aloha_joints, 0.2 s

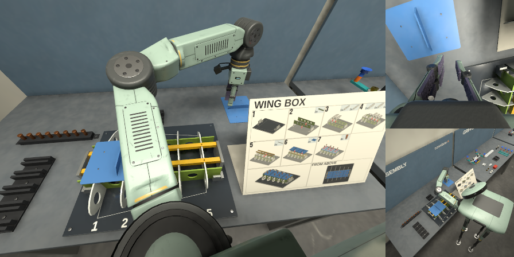R joints -8 111 87 85 69 95 -143, 665 -326 95, -1 1 -100, -90 43 2, 26. Torso joints 604. Base. Head -17 49. Camera 231 -23 481, 63 -20 -75, -30 -96 0
[-0.147, 1.930, 1.517, 1.490, 1.205, 1.664, -2.490, 0.22, 0.604, 0.000, 0.000, 0.000, -0.301, 0.849]

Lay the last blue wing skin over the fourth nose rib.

[0.015, 1.915, 1.588, 1.283, 1.234, 1.649, -2.570, 0.22, 0.604, 0.000, 0.000, 0.000, -0.300, 0.849]
